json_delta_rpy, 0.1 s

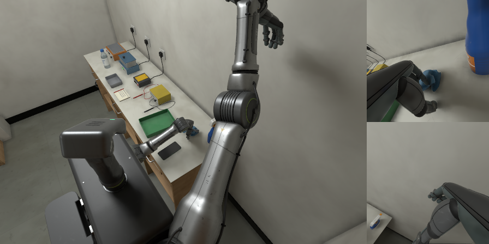R 699 122 1627, 0 0 -100, 100 0 0, 114, tips 18 -13 147, 25 124 148, 5 125 149, -15 125 145, -33 123 122. L 604 428 873, 0 0 -100, -77 -64 0, 31, tips 18 -22 148, 18 -90 150, 8 -52 88, -12 -48 78, -25 -46 71. Camera 76 -340 2038, 35 57 -74, 83 -56 -3

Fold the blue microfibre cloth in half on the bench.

{"left": {"position": {"x": 1.9, "y": 4.2, "z": 14.8}}}
